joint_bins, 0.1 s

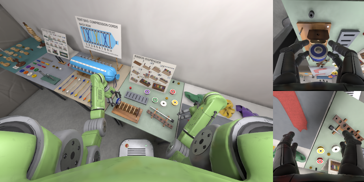R joints 40 -37 63 92 107 163 -23, 304 -385 167, 0 0 -100, 0 100 0, 126, tips 18 -74 147, 18 74 147, -18 74 147, -18 -74 147. L joints 9 -8 50 62 136 154 -90, 461 175 119, -15 -35 -93, 92 -40 0, 52, tips 18 34 147, 18 -34 146, -18 -34 147, -18 34 146. Torso joints 813. Base. Head 0 57. Camera 102 0 826, 54 0 -84, 0 -100 0

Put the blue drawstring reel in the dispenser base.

128 128 128 128 128 128 128 255 128 128 128 128 128 128 128 128 128 128 128 128 128 129 125 129 130 126 129 105 128 128 128 128 128 128 128 128 127 128 128 128 128 128 128 128 128 128
